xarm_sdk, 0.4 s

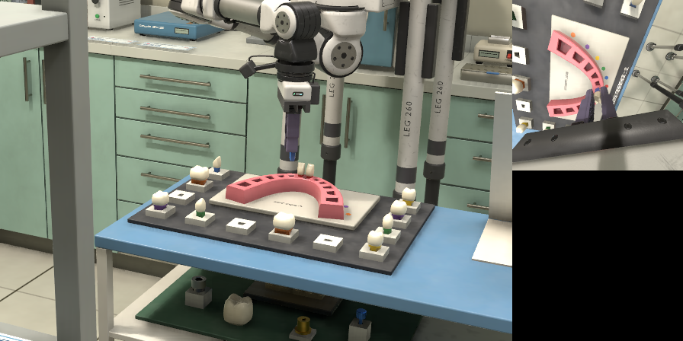R 677 107 107, 0 0 -100, -84 -54 0, 13. Camera 2031 738 554, -84 -44 -32, -47 88 3
arm.set_servo_cartesian([677.2, 107.0, 107.4, 179.9, -0.1, -57.6])
arm.set_gripper_position(102)

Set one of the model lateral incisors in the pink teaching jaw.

arm.set_servo_cartesian([678.0, 107.6, 100.1, 179.8, -0.1, -57.6])
arm.set_gripper_position(65)
